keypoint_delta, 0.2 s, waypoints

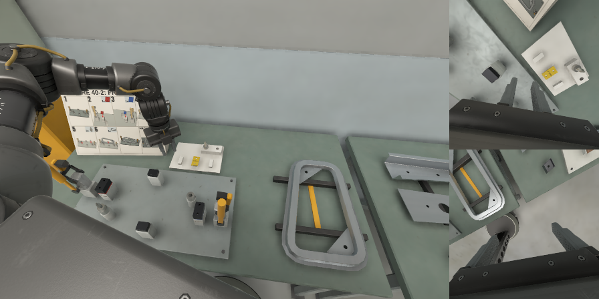R 533 319 23, 0 100 0, 93 0 -38, 110. L -213 566 472, 0 100 0, 86 0 51, 30. Base. Head 22 50. Camera 720, 0 77 64, 100 0 0

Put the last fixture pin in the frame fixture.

R501501500499499499499499499 L540498538498500494502500506 B500500499 E499500
